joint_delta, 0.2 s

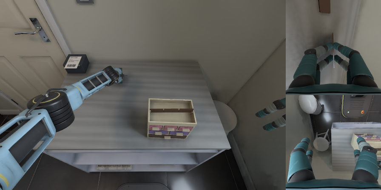R joints 46 121 -31 134 -62 88 114, 285 -379 319, 0 0 -100, 0 100 0, 112, tips 19 -66 131, 19 66 131, -19 66 131, -19 -66 131. L joints 63 8 -86 32 -141 31 51, 736 150 29, 70 0 -71, 71 0 70, 0, tips 19 5 131, 19 -7 130, -19 -6 130, -19 8 130. Torso joints 731. Base. Head 0 53. Camera 128 -1 633, 60 0 -80, 0 -100 0

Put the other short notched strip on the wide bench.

L500506499511495505507501t500490495i500516491m500513494r500486493 B500500500
